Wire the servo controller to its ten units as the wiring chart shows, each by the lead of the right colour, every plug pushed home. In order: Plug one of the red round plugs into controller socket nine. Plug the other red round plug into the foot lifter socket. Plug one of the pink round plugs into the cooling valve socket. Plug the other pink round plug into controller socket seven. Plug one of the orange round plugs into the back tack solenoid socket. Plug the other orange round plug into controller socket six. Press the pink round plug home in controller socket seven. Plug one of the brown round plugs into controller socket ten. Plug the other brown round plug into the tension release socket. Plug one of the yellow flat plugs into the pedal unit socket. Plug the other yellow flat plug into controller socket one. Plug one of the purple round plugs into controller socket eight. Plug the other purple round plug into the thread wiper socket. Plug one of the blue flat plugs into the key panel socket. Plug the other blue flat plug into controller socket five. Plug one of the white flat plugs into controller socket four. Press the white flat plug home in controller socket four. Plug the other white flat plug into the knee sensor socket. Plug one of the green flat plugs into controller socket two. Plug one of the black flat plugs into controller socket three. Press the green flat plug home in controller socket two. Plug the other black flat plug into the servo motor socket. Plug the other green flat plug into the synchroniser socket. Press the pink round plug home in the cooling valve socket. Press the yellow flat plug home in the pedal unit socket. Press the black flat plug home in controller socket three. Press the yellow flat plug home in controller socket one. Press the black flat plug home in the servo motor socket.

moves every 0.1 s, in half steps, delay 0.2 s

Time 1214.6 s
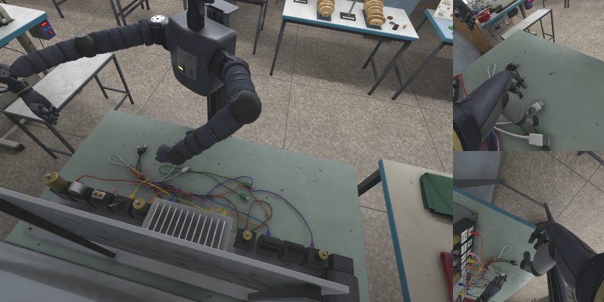C555 R331676406584534458470594515011t518529607i518565608m506543574r490541566l478540559e355635481 L452707384512597523588500452026t517481607i516424608m507457574r490460566l478461559e522605363

L513510490500486500500i501504500
L509514494i500502500
L503512497t501497500
L500508500t500500499
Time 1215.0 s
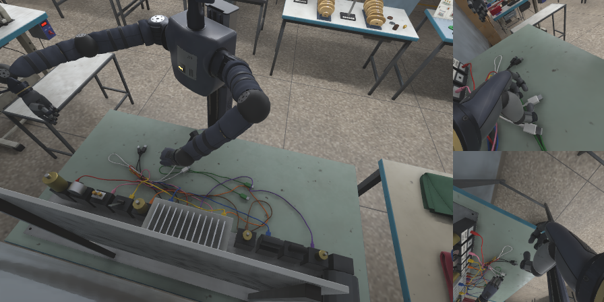C555 R331676406584534458469594515011t518529607i518565608m506543574r490541566l478540559e355635481 L455708381509597524593500463017t516477607i518432608m507457574r490460566l478461559e526606363

Lt501496498i501504498m500500499r500499499
Lt500498500i500500499m499500500r500499500
Lt500497500i500503499
L500500500t500499501i499498501m500500501r500500501
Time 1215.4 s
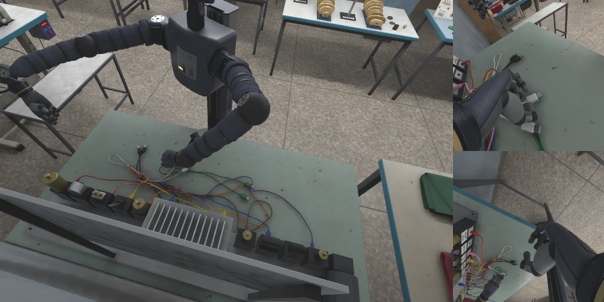C555 R331676406584534458470594515011t518529607i518565608m506543574r490541566l478540559e355635481 L455710381509597524593500463013t517474605i518435607m507457574r490460565l478461559e526606362

L500500500500498500500
L500502500i500498501
L500504500
L500506500
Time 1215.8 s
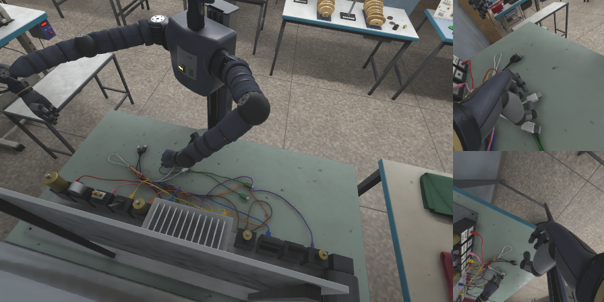C555 R331676406584534458469594515011t518529607i518565608m506543574r490541566l478540559e355635481 L455710381509597524593500464012t517472607i517433608m506457574r490459566l478461559e526606362

L500506500
L500506500
L499504501
L499504501
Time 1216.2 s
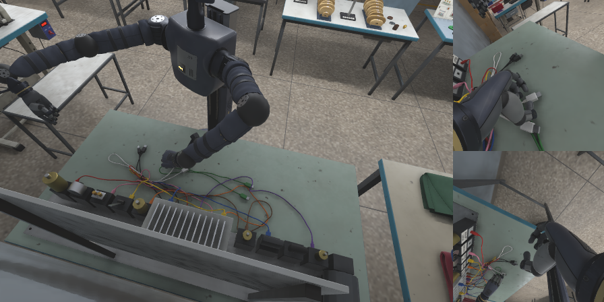C555 R331676406584534458469594515011t518529607i518565608m506543574r490541566l478540559e355635481 L455711381509597524593500464013t517472607i518433608m506457574r490459566l478461559e525607362

L499504501
L500506500
L501506501
L501504501
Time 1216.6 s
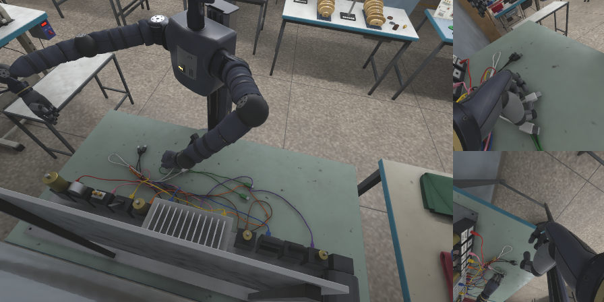C555 R331676406584534458469594515011t518529607i518565608m506543574r490541566l478540559e355635481 L455712381509597524593500464013t517472607i518433608m506457574r490459566l478461559e525608362

L500504500
L500506500499500499500
L500506500
L500506500
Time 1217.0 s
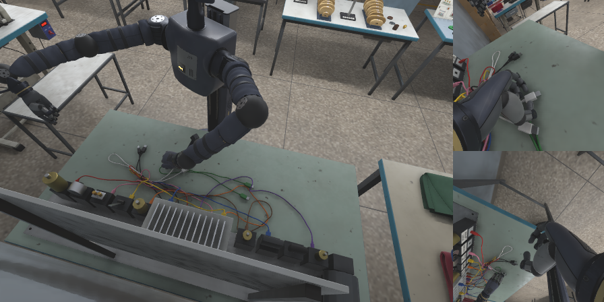C555 R331676406584534458469594515011t518529607i518565608m506543574r490541566l478540559e355635481 L455713381509597524593500464013t517472607i518433608m506457574r490459566l478461559e524609362

L499504499
L500504500
L500506500
L500506500
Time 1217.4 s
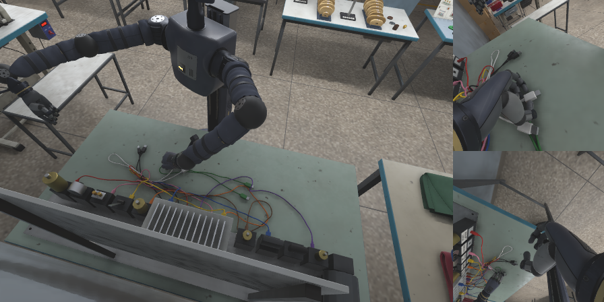C555 R331676406584534458469594515011t518529607i518565608m506543574r490541566l478540559e355635481 L455714381510597524593499464013t517472607i518433608m506457574r490459566l478461559e524609361

L500504500
L500506500
L501508501t500501500
L500500500
